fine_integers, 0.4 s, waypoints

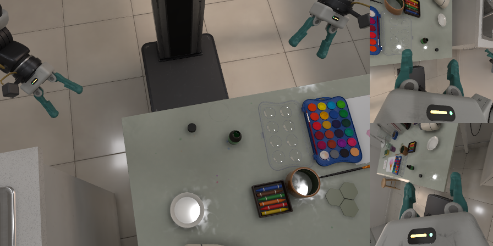R 417 -363 269, 60 55 -58, 39 -83 -39, 72. L 413 217 324, 53 -50 -68, -26 -86 43, 72. Camera 740 -137 938, -31 6 -95, 19 98 0
41667,-36328,26947,-23798,-2999,-10090,7200,41308,21746,32378,24868,-1595,8306,7200

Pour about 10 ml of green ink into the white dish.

41700,-36323,22300,-23793,-3001,-10109,7200,41270,21797,27730,24865,-1606,8327,7200
